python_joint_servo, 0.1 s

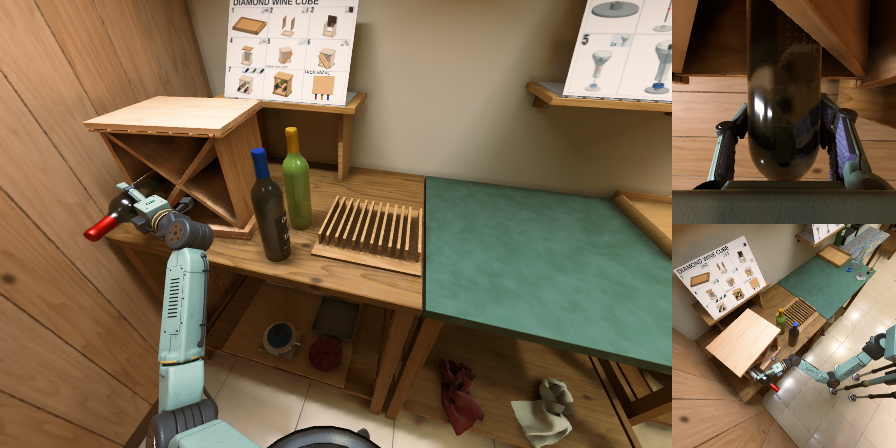R joints -62 47 47 97 25 -59 -139, 844 448 144, 63 78 1, 2 0 -100, 72. Torso joints 618. Base. Camera 243 -9 509, 77 -9 -63, -11 -99 0
arm.servo_j([-1.089, 0.819, 0.821, 1.689, 0.435, -1.024, -2.426])
arm.gripper.move(0.072)
torso.move(0.618)
base.move(0.000, 0.000, 0.000)

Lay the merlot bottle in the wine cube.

arm.servo_j([-1.061, 0.834, 0.824, 1.633, 0.467, -0.999, -2.483])
arm.gripper.move(0.063)
torso.move(0.619)
